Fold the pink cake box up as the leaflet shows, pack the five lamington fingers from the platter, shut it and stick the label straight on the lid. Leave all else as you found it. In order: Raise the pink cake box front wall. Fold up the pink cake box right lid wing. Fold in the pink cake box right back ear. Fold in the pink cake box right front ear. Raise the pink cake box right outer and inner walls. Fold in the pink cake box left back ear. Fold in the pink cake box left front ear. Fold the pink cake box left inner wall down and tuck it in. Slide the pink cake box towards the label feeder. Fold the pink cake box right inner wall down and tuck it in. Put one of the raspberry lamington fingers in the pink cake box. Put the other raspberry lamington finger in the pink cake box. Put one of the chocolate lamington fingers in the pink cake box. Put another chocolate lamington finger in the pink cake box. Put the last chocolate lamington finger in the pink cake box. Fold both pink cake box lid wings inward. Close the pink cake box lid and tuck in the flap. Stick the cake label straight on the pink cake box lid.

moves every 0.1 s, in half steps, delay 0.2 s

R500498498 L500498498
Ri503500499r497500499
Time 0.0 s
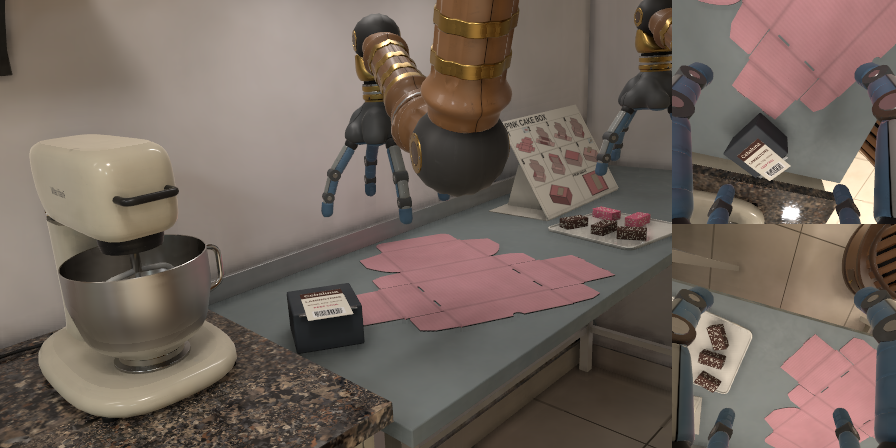C516 R656567553500600500402500479195t500390679i609500679m500609679r391500679e654526452 L518567516500600500598500521195t500610679i610500679m500390679r390500679e533529418

Ri513500494r487500494
Ri523500489r477500489
Ri526500486r474500486
Ri522500486r478500486
Ri516500488r484500488
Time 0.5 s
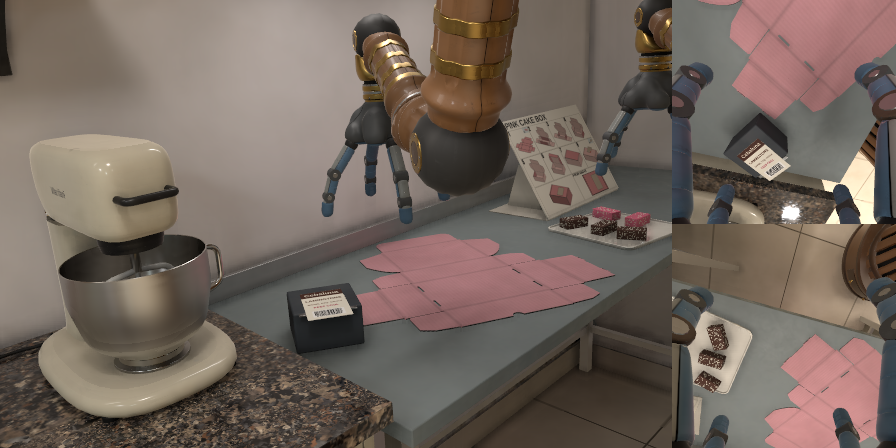C516 R656567553500600500402500479195t500390679i626500672m500609679r374500672e654525452 L519567517500600500598500521195t500610679i610500679m500390679r390500679e533529418

hold
hold
R498498496t500501500 L500500498t500499500i499500500m500501500r501500500
R491500491500506500500t500506500m500494500 L504502504500498498500t500494500i494500500m500506500r506500500
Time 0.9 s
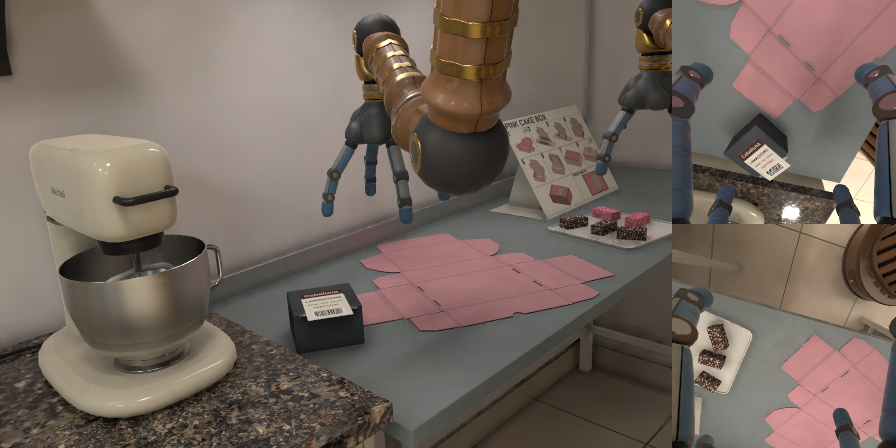C516 R656567553500600500402500479195t500390679i645500658m500609679r355500658e654525452 L519567517500600500598500521195t500610679i610500679m500390679r390500679e533529418

R481504483502512502500t500511500m500489500 L509504513500494494500t500488500i488500500m500512500r512500500
R472508476502518502500t500512500m500489500 L511506521499490490500t500489500i488500500m500512500r512500500
R466510472502522502500t500509500m500489500 L516510527499488488500t500491500i489500500m500511500r511500500
R460512468502524502500t500506500m500489500 L518516531499486488500t500494500i489500500m500511500r511500500
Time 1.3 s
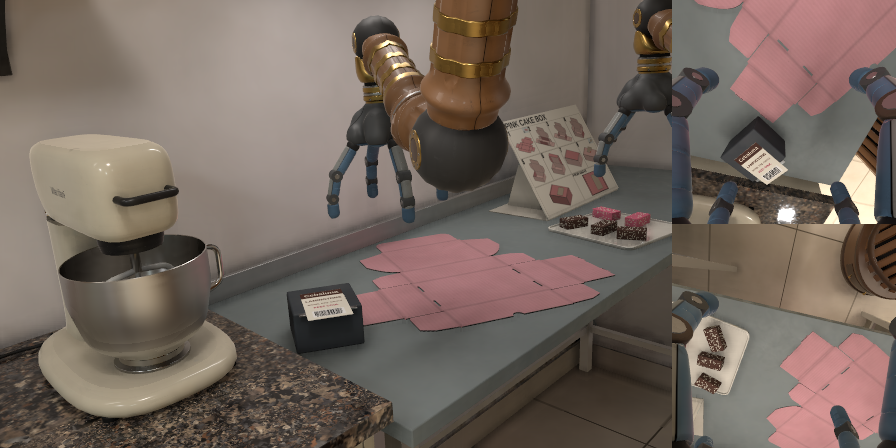C516 R653568550499600501401499485183t500399679i646500658m500601679r354500658e653526450 L520568519503600499597497524182t500601679i601500679m500399679r399500679e533529420

R456514465502528502500t500505500m500489500 L518518533499486488500t500495500i489500500m500511500r511500500
R456518463502528504500t500505500m500489500 L520520531501486486500t500495500i489500500m500511500r511500500
R458520463502528504500t500507500m500489500 L518520531501486486500t500493500i489500500m500511500r511500500
R458524465502528504500t500507500m500489500 L518522527501486486500t500492500i489500500m500511500r511500500
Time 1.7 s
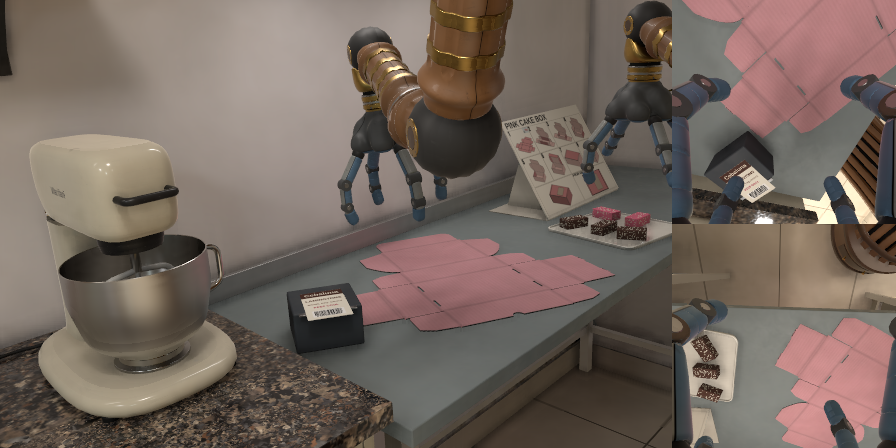C516 R644571544498600503400498506161t500408679i646500658m500588679r354500658e651530442 L524572526512599499593489534160t500592679i588500679m500412679r412500679e533526426

R458526469502528504500t500508500m500489500 L516522527501486486500t500491500i488500500m500512500r512500500
R460528468502528504500t500508500m500489500 L516526525499486486500t500491500i488500500m500512500r512500500
R460528468502528504500t500508500m500489500 L514526523499484486500t500491500i488500500m500512500r512500500
R460528468502528504500t500508500m500488500 L513526521501484486500t500491500i488500500m500512500r512500500
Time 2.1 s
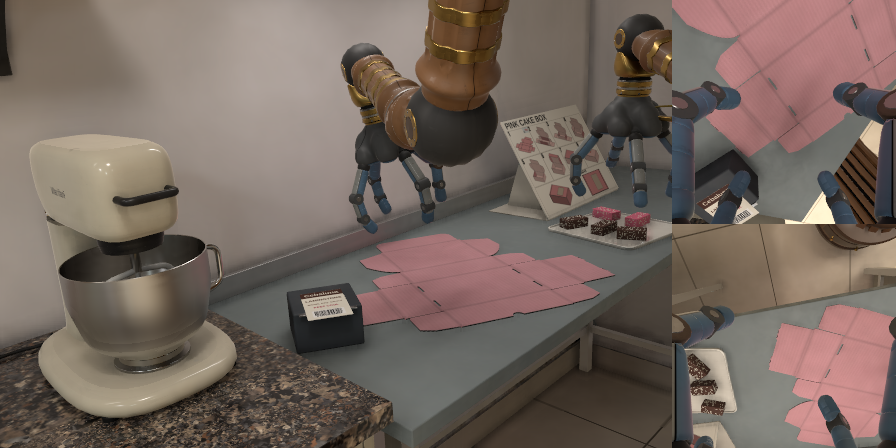C516 R635577537497600505404496528139t500417679i646500658m500575679r354500658e649533433 L529577533523597500588480544137t500583679i574500679m500426679r426500679e533523431

R460530470502528504500t500508500m500488500 L515528517501486486500t500491500i488500500m500512500r512500500
R460532470502526502500t500508500m500488500 L515526515501486488500t500490500i488500500m500512500r512500500
R462532470502526502500t500510500m500487500 L513526515501484488500t500488500i488500500m500512500r512500500
R462532470502528504500t500511500m500487500 L513528513501484486500t500488500i487500500m500512500r513500500
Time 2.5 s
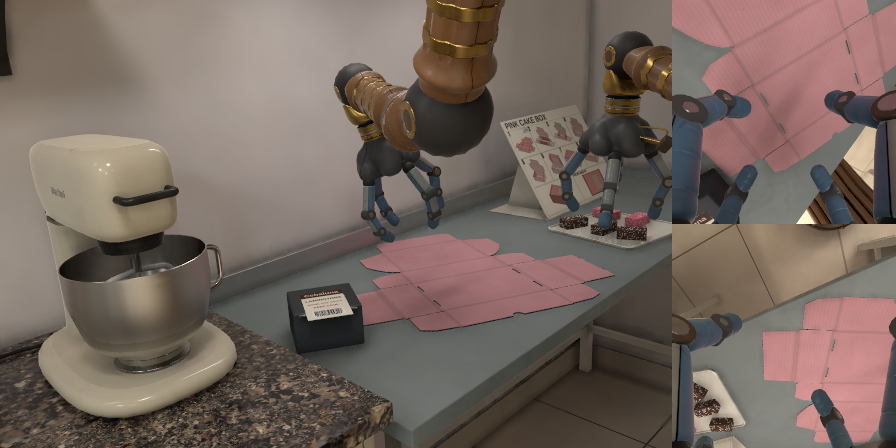C516 R626584531496600508413493548115t500427679i646500658m500562679r354500658e649535425 L532584538533594502579471554112t500571679i560500679m500440679r440500679e533521435

R460530472504528504500t500512499m500487496 L513530509499486486500t500488500i487500500m500513500r513500500
R462530472504528504500t500512500m500487491 L510530507499486486500t500487500i487500500m500513500r513500500
R464532474502528504500t500512500m500488488 L508530505501484486500t500487500i487500500m500513500r513500500
R464534474502528504500t500512500m500489487 L508532503501484486500t500487500i487500500m500513500r513500500
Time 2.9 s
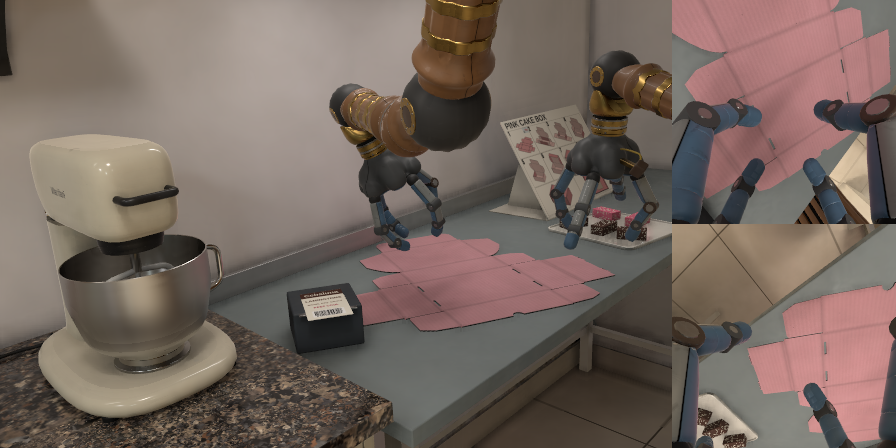C516 R617591525497599511425490566086t500440679i646500658m500546677r354500658e650536419 L535590542542591505569464563083t500556679i545500679m500454679r455500679e533519437

R464534472502528504500t500513494m500490491 L510534501499486486500t500487500i487500500m500513500r513500500
R466534472502526504500t500512489m500496495 L508534501497488486500t500487499i487500499m500513499r513500499
R466534474502526506500t500511488m500497499 L508536501497490484500t500487499i487500499m500513499r513500499
R464540474502528506500t500511489 L506540500497490484500t500487499i494500499m500506499r506500499
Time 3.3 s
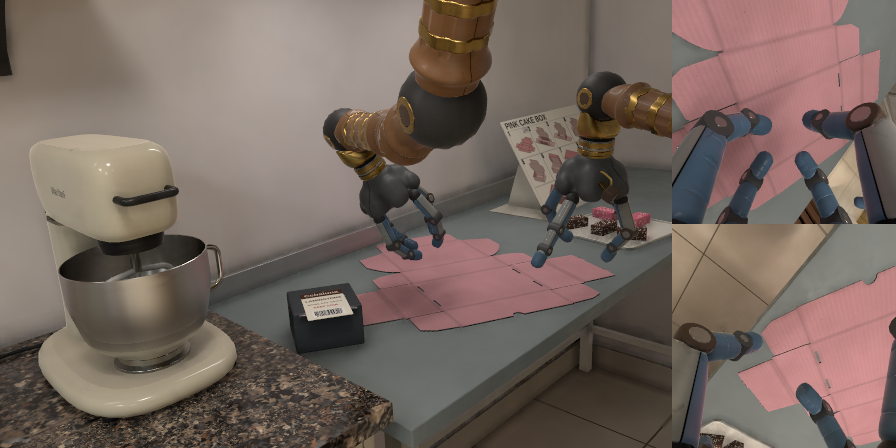C516 R609599520497599513442488580056t500456676i646500658m500532663r354500658e650537414 L538598543551585509558458570051t500540679i531500680m500469680r469500680e532519438

R464544476502528506500t500507498i499500500m500497499r501500500 L506542500497488484500t500489500i495500500m500505500r505500500
R469544478502526506500i497500503m500489495r503500503 L504542496497490486500t500494501i499500500m500501500r501500500
R471542478502522506500t500496502i500500499m500499500r500500499 L504536496497490488500t500497498i489500496m500511496r511500496
R477534483502518504500t500500496 L504530496497492490500t500499500i499500500m500502500r501500500
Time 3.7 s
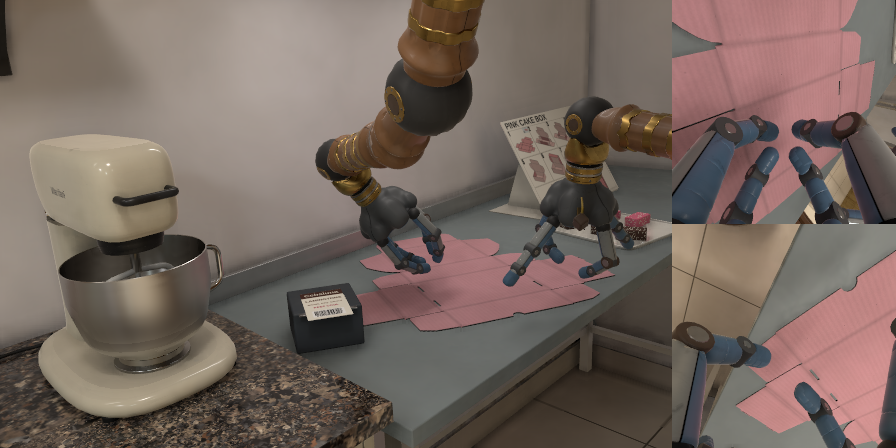C516 R601609515496599515461485591042t500468665i645500658m500530662r355500658e651537411 L539607544561579511546454576027t500525679i522500679m500478679r478500679e529515443

R485522489502514502500t500502496m500505503 L502520500497494492500t500497498i496500498m500504498r504500498
R494510494t500501498i503500497m500501500r497500497 L502508500t500489495i489500493m500511493r511500493
Rt500504497i502500498m500491495r498500498 Lt500498501i502500501m500497501r497500501
R502498498500500502500t500502500m500501501 Lt500498499i496500498m500504498r504500498
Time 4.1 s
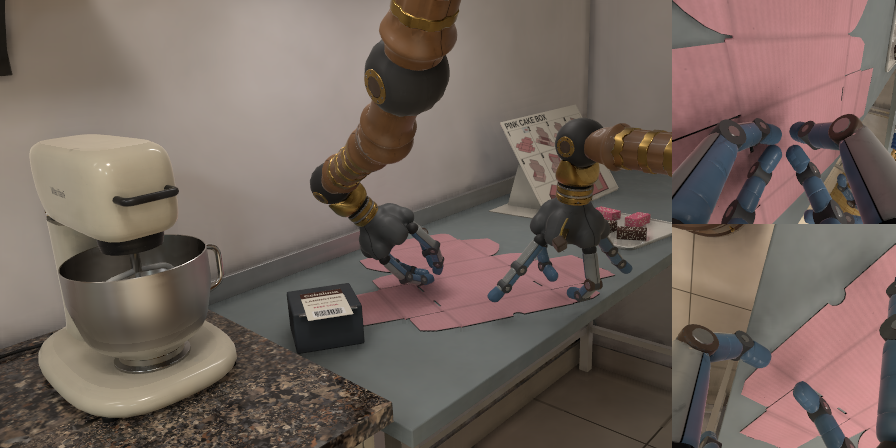C516 R597615512496599517473483595041t500469663i641500662m500529663r359500662e651537409 L540614544566574512539453579019t500522678i517500677m500483677r483500677e523509449

Rm500503502 Lt500494497i488500494m500512494r512500494
Rt500500501i503500497m500506503r497500497 Lt500501500i502500501m500498501r498500501
Ri503500497r497500497 Lt500497499i496500498m500504498r504500498
R500498498i503500497m500501500r497500497 L502496496t500505504i509499505m500491505r491499505
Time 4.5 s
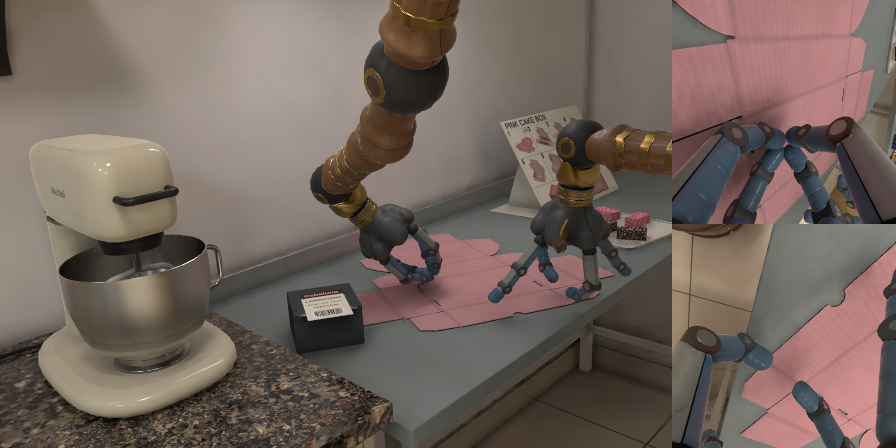C516 R597615512496599517474483595038t500471663i639500664m500528663r361500664e651537409 L540614544566574512539453579006t500515675i510501674m500489674r490501674e523509450

L504492494t500502501i502499501m500499501r499499501
Ri506500495r494500495 Lt500504503i508499504m500493504r492499504
Ri506500495 L502496494
R502498498r494500495
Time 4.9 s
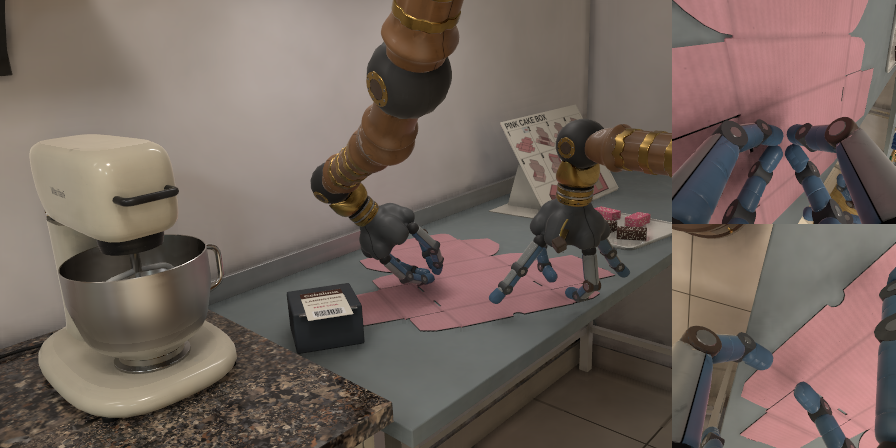C516 R597615512496599517474483595040t500471663i637500666m500530663r363500666e651537409 L540613544566574512539453579015t500519677i515500677m500484677r485500677e524510449

Ri505500496r495500496 Lm500498500
Ri505500496r495500496
Ri505500496r495500496
R502498494i505500496r496500496 L502496494 B501499501
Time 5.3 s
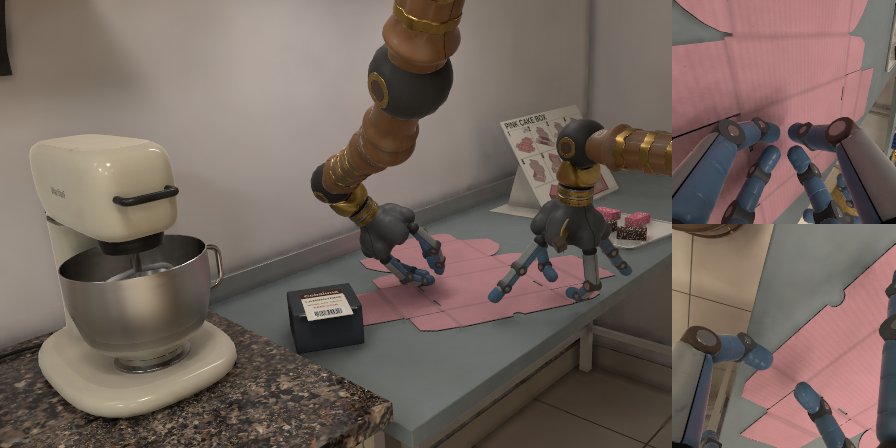C516 R597615512496599517474483595040t500471663i640500663m500530663r359500662e651537409 L540613544566574512539453579020t500520679i520500679m500481679r480500679e524510448

R501498492 L501496490 B503498501
R501498490 L503498490 B504498501
R501500490 L503498492 B504498501
R499500488i502500498 L503498488 B505497502
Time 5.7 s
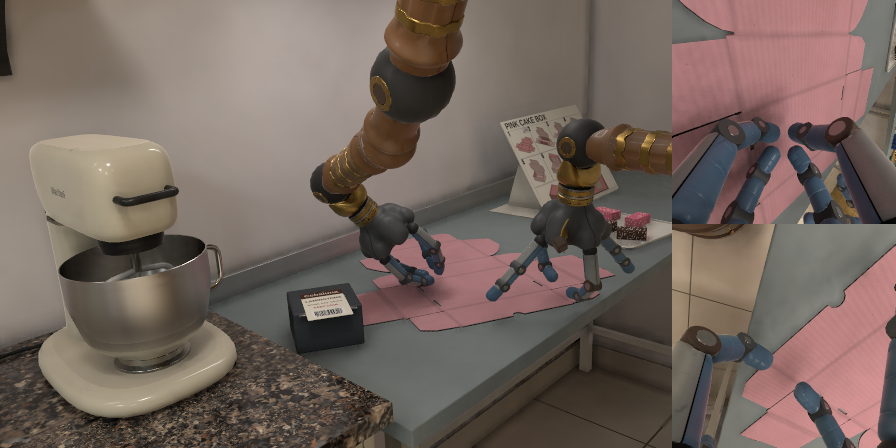C516 R597615512496598517473483595040t500471663i645500659m500530663r355500658e652537409 L540613543566574512539453579021t500520679i520500679m500480679r480500679e525511447

R499498486500502500500 L503496484502502500500 B506496502
R501498482 L503498484 B507496503
R503500480i503500497 L503498484500502500500 B507496503
R503500480 L503498482 B508496503
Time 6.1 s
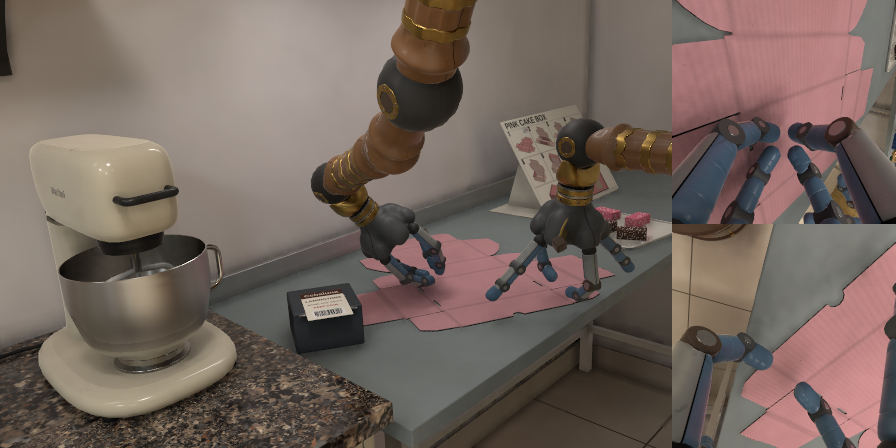C516 R597615512496598517474483595040t500471663i644500660m500530663r354500658e653538410 L540613543566574513539452579021t500520679i520500679m500480679r480500679e527514446

R501498480500502500500 L503498480 B509495503
R501498478 L503496480 B510494504
R502500476 L505498478500502498500 B510494504
R502500474500502500500 L505498478 B511494504
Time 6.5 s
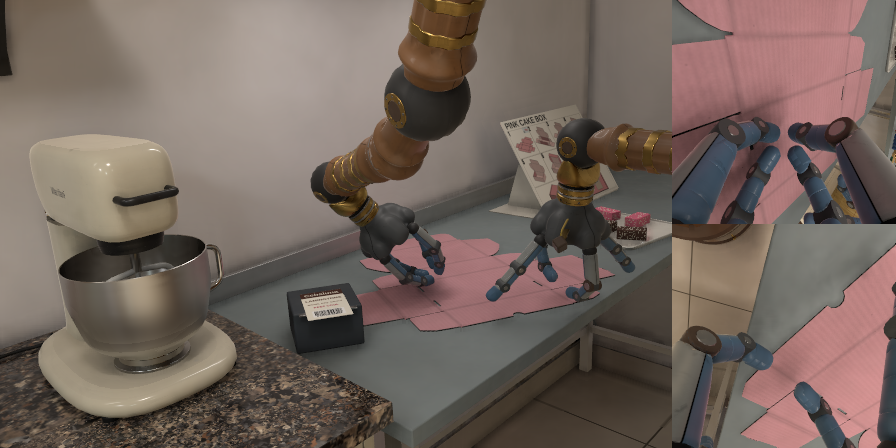C516 R597615512496598517474483595040t500471663i644500660m500530663r354500658e655538411 L540613543565575513539452579021t500520679i520500679m500480679r480500679e529517446

R500498474 L504498476500502500500 B512493504
R500500472500502500500 L502498476 B512493505
R502500470 L502498476500502500500 B512493505
R500498470500502500500 L504498474500504500500 B513493505
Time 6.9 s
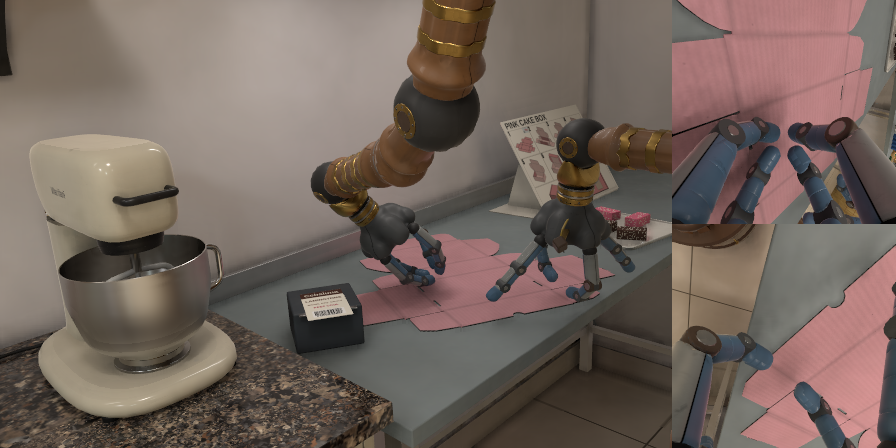C516 R597615512496598517473483595040t500471663i644500660m500530663r354500658e659538413 L540613543566574513539452579021t500520679i520500679m500480679r480500679e531521445

R500498468 L504498472 B514492505
R500500468500502500500 L504500472 B514492505
R502500470500502500500 L504500472500502498500 B514492505
R502500468500502500500 L504498472 B514492505
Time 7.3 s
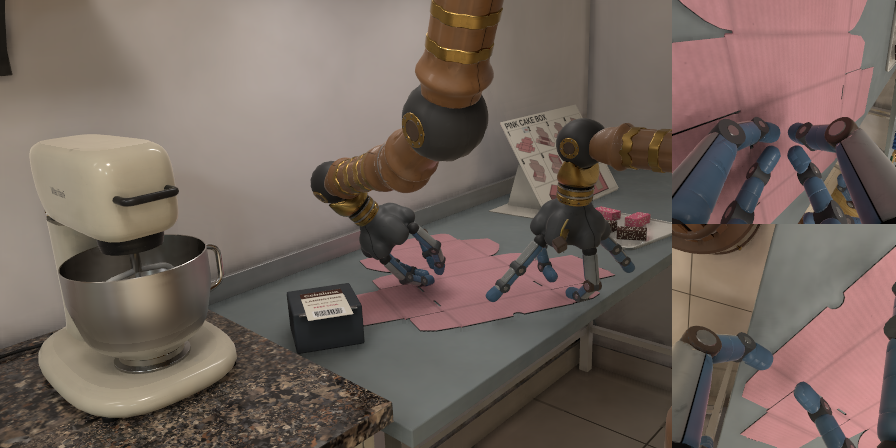C516 R596615511496598517473483595040t500471663i644500660m500530663r354500658e663538416 L540613543565575513539452579021t500520679i520500679m500480679r480500679e534524445

R500498466500502500500 L502498470500502500500 B515492505
R502498466500502500500 L502498470500504500500 B515492506
R502500466500502500500 L504498472 B515491506
R500500468500502500500 L504500470 B514491505
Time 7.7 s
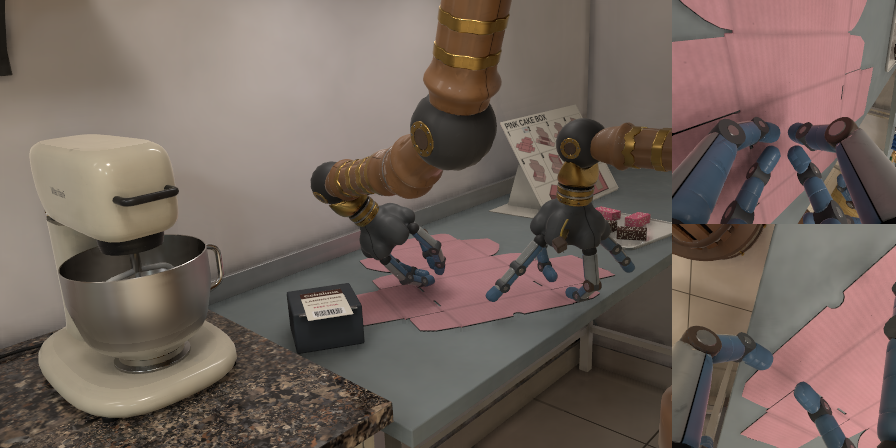C516 R597615511496598517473483595040t500471663i644500660m500530663r354500658e667537420 L540613543566574513539452579021t500520679i520500679m500480679r480500679e536527444

R502500466 L504498472500502500500 B514492505
R502500466500502500500 L504498472 B515492506
R500498466 L504498472500502500500 B515491506
R500500468500502500500 L504500470500504500500 B514492505
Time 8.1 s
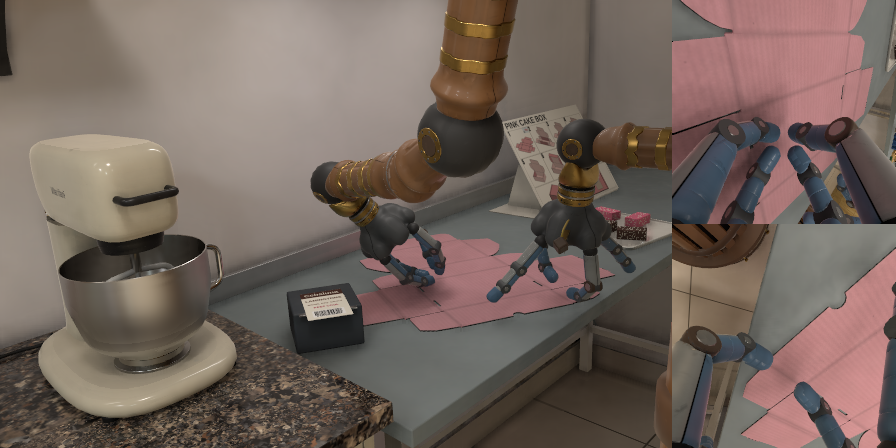C516 R597615511496598517473483595040t500471663i644500660m500530663r354500658e671536423 L540613543566574513539452579021t500520679i520500679m500480679r480500679e539530444

R502500468 L504498472 B514492505
R500498468500502500500 L502500472 B514492505
R500498468 L502500474500502498500 B513492505
R502500472500502500500 L504498474 B513493505
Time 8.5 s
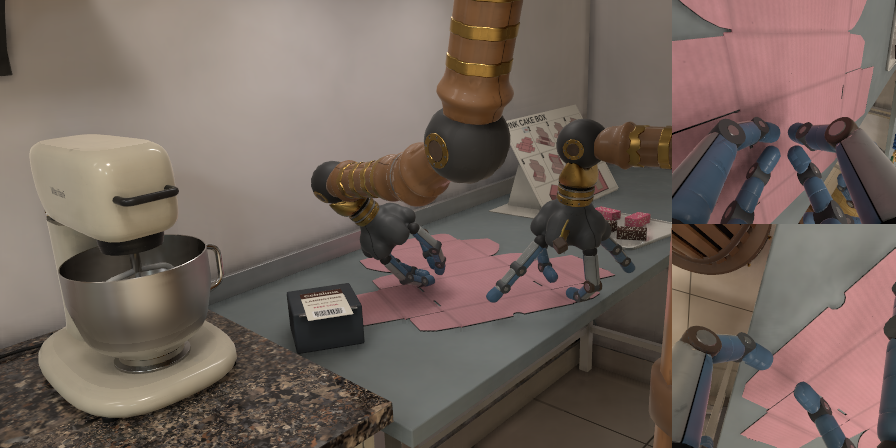C516 R597615511496598517473482595040t500471663i644500660m500530663r354500658e675536428 L540613543565575513539452579021t500520679i520500679m500480679r480500679e541532445

R502500472500504500500 L502498474500502500500 B513493505
R500500472 L502498476 B512493504
R500500474 L503500478500502500500 B511493504
R502498476 L505500478 B511494504
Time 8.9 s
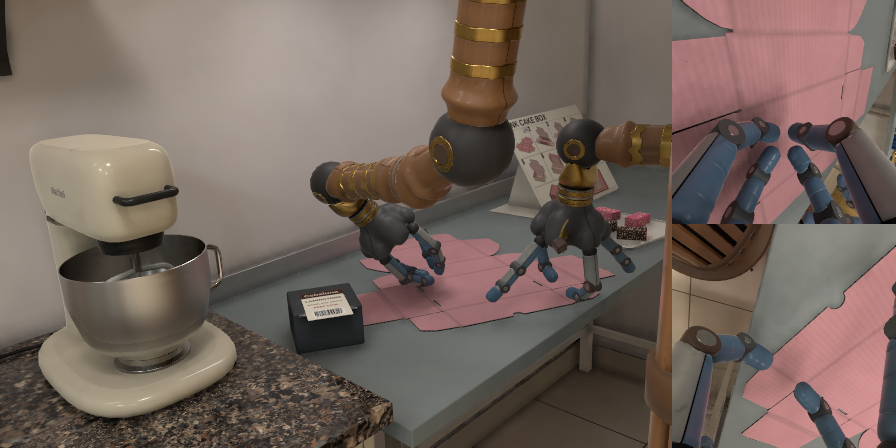C516 R597615511496598517474483595040t500471663i644500660m500530663r354500658e679535432 L540613543566574513539452579021t500520679i520500679m500480679r480500679e542533445

R502498476500502500500 L505498480500502500500 B511494504
R500500476 L503498482 B510495504
R499500478e510498499 L503500482500502498500 B509495504
R501498480 L503498482 B508495503
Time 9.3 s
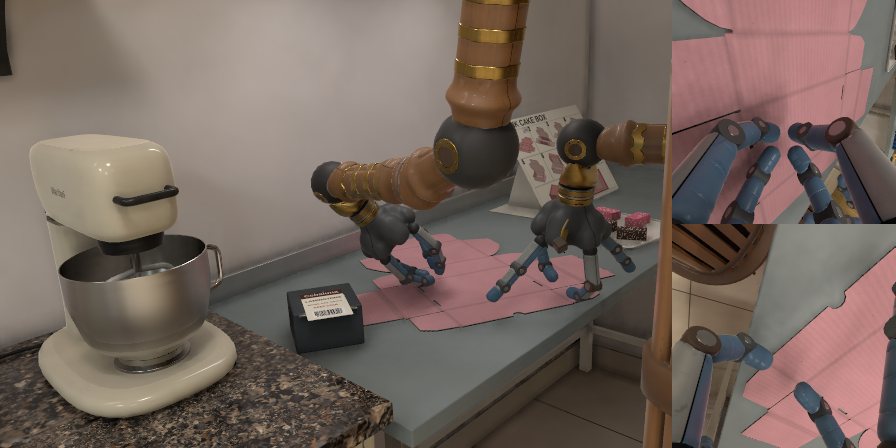C516 R597615511496598517473483595040t500471663i644500660m500530663r354500658e682534436 L540613543565575513539452579021t500520679i520500679m500480679r480500679e544535446

R501498482500502500500 L501498484500502500500 B507496502
R501500486 L503498486 B506496502
R501500486 L503498488 B506497502
R501498488 L501500490 B505497502
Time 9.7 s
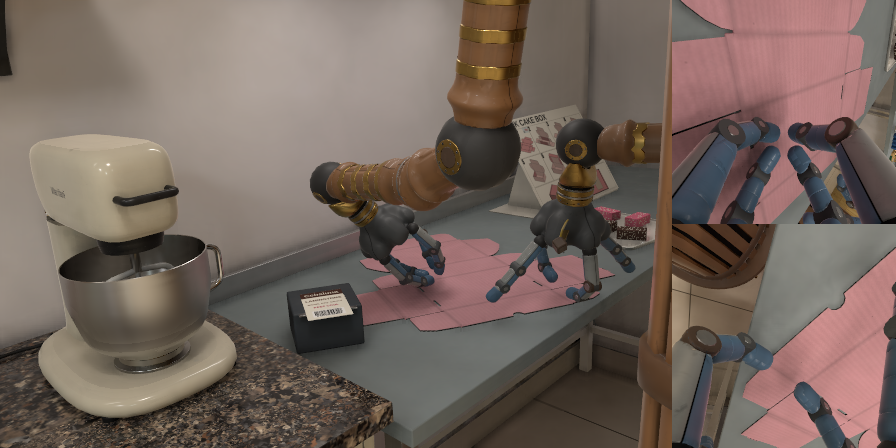C516 R596615511496598517474483595040t500471663i644500660m500530663r354500658e684533440 L540613543566574513539452579021t500520679i520500679m500480679r480500679e545535446

R501498490 L501500492 B504498502
R501500492 L501498492500502500500 B503498502
R502500494
B501499500
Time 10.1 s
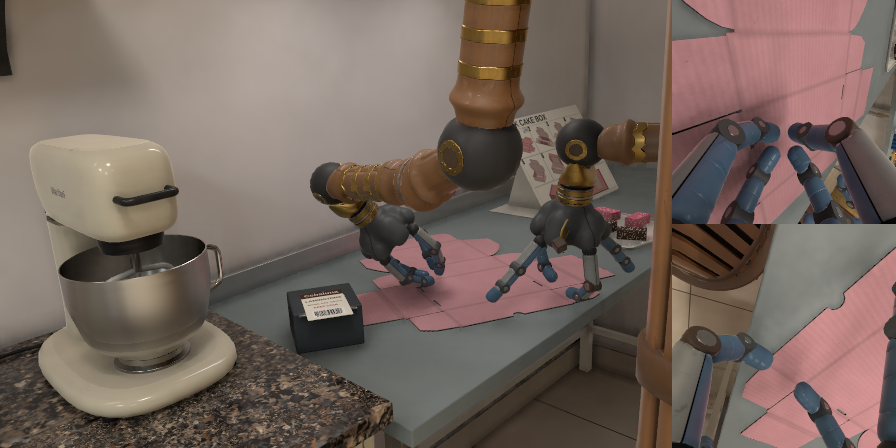C516 R596615511496598517473483595040t500471663i644500660m500530663r354500658e685533442 L540613543566574513538452579021t500520679i520500679m500480679r480500679e545536447

R502498496
hold
hold
hold
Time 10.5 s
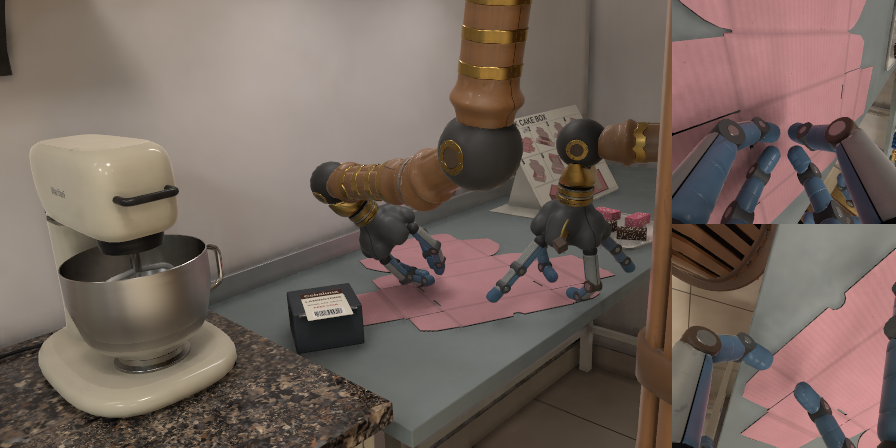C516 R597615511496598517473483595040t500471663i644500660m500530663r354500658e686533442 L540613543566574512539452579021t500520679i520500679m500480679r480500679e545536447

hold
R502498498e500508500 L502496498e500508500
Re500518500 Le502520498
Re500528500 Le502528496
Re500532500 Le500532496
Re500536500 Le500536496
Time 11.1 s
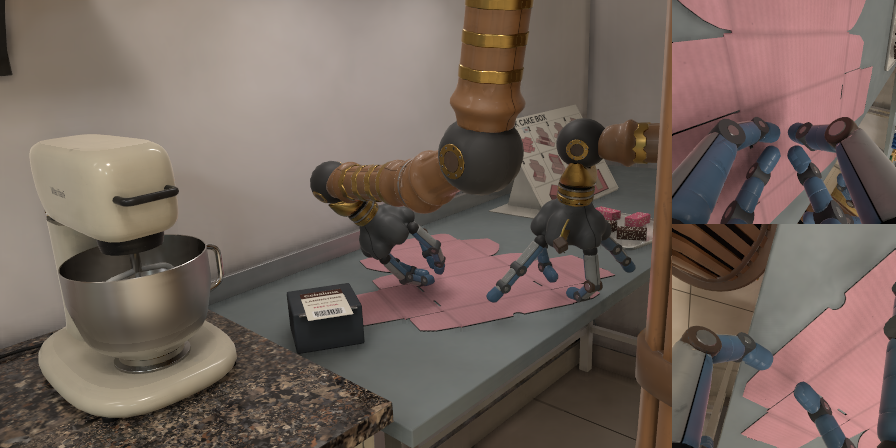C516 R597615511496598517473483595040t500471663i644500660m500530663r354500658e686535442 L540613543566574512539452579021t500520679i520500679m500480679r480500679e546538447

Re498538500 Le500538498
Re498538502 Le500538500
Re498536502 Le500536500
Re496532502 L502500500e500532502
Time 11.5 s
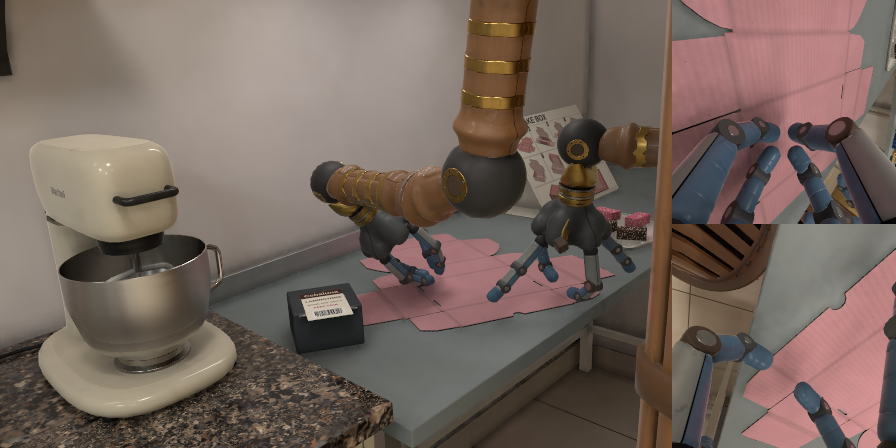C516 R597615511496598517473483595040t500471663i644500660m500530663r354500658e687542441 L540613543566574512539452579021t500520679i520500679m500480679r480500679e546545445

Re496526504 Le500524504
Re496518504 Le500516504
R500500500
hold
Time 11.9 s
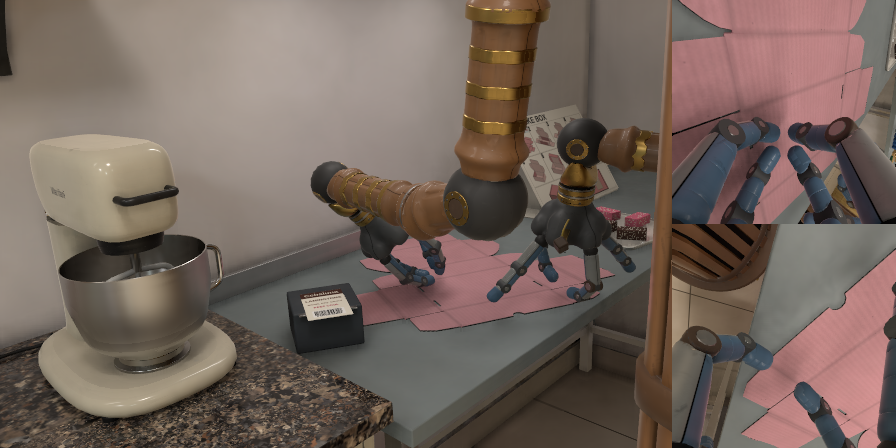C516 R597615511496598517473483595040t500471663i644500660m500530663r354500658e687549441 L540613543566574512539452579021t500520679i520500679m500480679r480500679e546552444

hold
hold
hold
R502504498 L502502498
R500508500498500500500 L502504500
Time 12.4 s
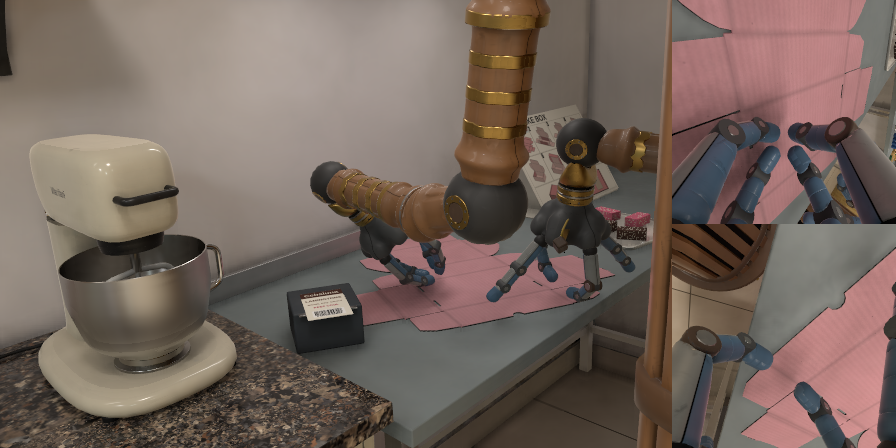C516 R597615511496598517473483595040t500471663i644500660m500530663r354500658e686550442 L540613543566574512539452579021t500520679i520500679m500480679r480500679e546553444

R500512502 L502506500
R502514504498500500500 L502508502
R502518502496500500500 L502508502
R502520500496502498500 L502508504
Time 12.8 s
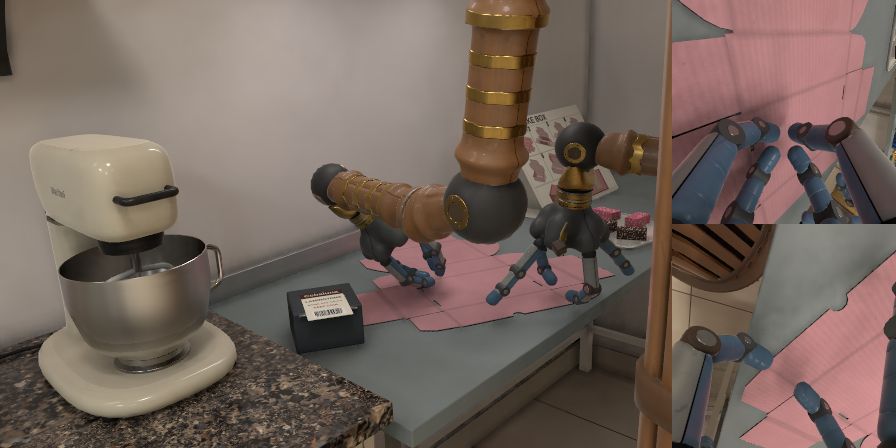C516 R596617511496599516473484595040t500471663i644500660m500530663r354500658e686550442 L540614543566574512539452579021t500520679i520500679m500480679r480500679e546553445

R502518500496502498500 L502510502
R502516500 L502510500
R502514500498500500500 L502506500
R502510502498500500500 L504506500
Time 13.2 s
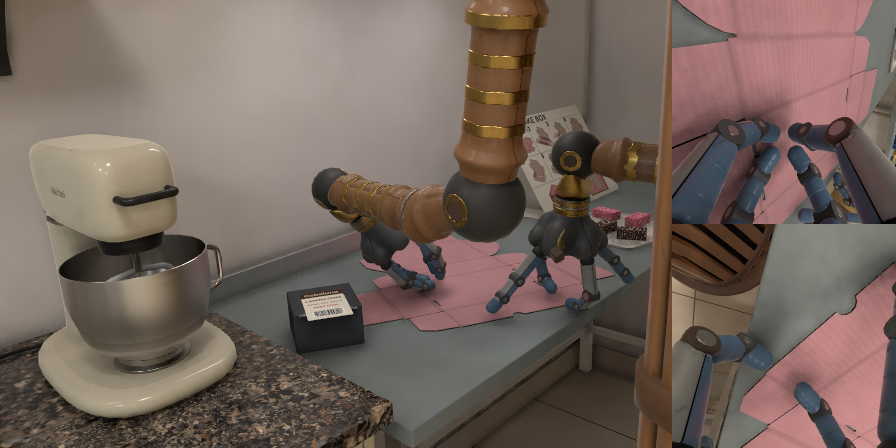C516 R597621512497599513474487596040t500471663i644500660m500530663r354500658e684551443 L541616544566574512539452579020t500520679i520500679m500480679r480500679e546553446

hold
Rt500499501 Lm502499501
Li503499501m502498502
hold
